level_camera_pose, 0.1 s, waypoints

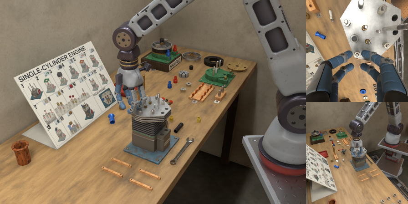R -77 573 921, 0 100 1, 70 1 -72, 20, tips 18 -18 146, 18 18 146, -18 16 145, -18 -16 146. Base. Camera 761, 0 52 86, 100 0 0
R481643480500600501570501428020t500500500i500500500m500500500r500500500 B500500500

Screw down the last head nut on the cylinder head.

R482643480500600500584501445020m500502501r500498501
